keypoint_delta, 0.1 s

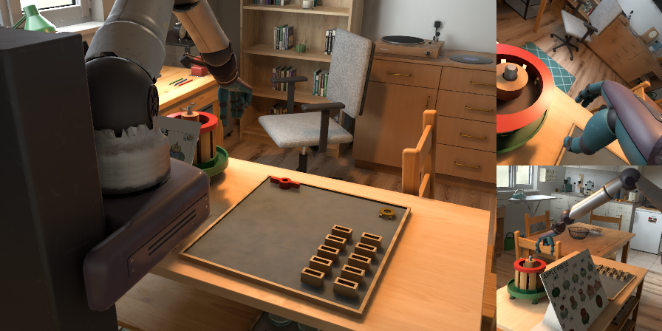R -44 451 1309, 0 100 -1, 39 1 92, 62, tips 15 8 124, 24 85 126, 6 85 126, -10 41 66, -22 39 59. Base. Camera 651, 0 41 91, 100 -1 0

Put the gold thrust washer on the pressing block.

R562510470500500500501500499t500500500i500500500m500501500r500500500l500500500
